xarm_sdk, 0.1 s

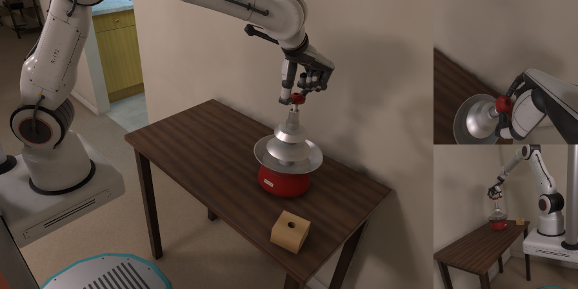R 649 -328 309, 0 -1 -100, 100 0 0, 29, tips 23 32 157, 23 101 159, 9 63 89, -15 60 80, -31 60 72. Camera -99 -791 741, 56 60 -57, 73 -68 1
arm.set_servo_cartesian([649.1, -328.0, 309.0, -179.8, 0.5, 89.9])
arm.set_gripper_position(180)
arm.move_thumb(23.1, 32.0, 157.1)
arm.move_index(23.3, 101.3, 158.7)
arm.move_middle(8.8, 63.2, 88.8)
arm.move_ring(-14.6, 60.2, 79.7)
arm.move_little(-31.2, 59.6, 72.2)

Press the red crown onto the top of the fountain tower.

arm.set_servo_cartesian([649.2, -328.2, 309.8, -179.9, 0.4, 89.9])
arm.set_gripper_position(84)
arm.move_thumb(22.7, 36.0, 156.6)
arm.move_index(23.1, 98.0, 158.2)
arm.move_middle(8.8, 62.7, 89.5)
arm.move_ring(-14.8, 59.8, 79.8)
arm.move_little(-30.3, 59.2, 72.5)
